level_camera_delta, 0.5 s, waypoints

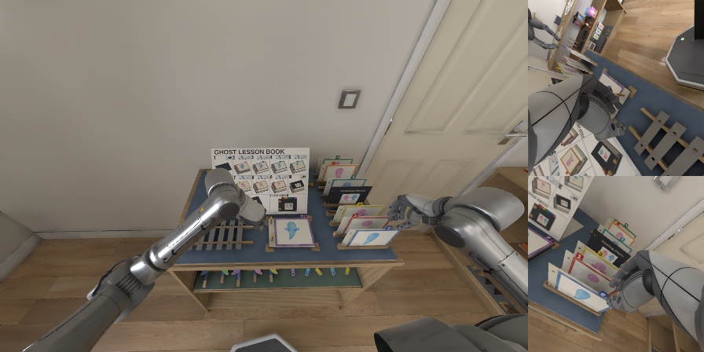R 439 500 334, -1 100 0, -2 0 100, 18, tips 16 34 134, 25 67 136, 7 68 136, -11 69 131. L -51 559 366, -14 94 31, -95 -22 24, 29, tips 15 -28 134, 26 -73 135, 7 -74 135, -11 -43 71. Base. Head -12 41. Camera 1476, 0 66 75, 100 0 0

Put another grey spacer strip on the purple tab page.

R500500500500500500501t500500500i500500500m500500500r500500500 L462512515473472482499t500500500i500501500m500501500r500500500 B500500500
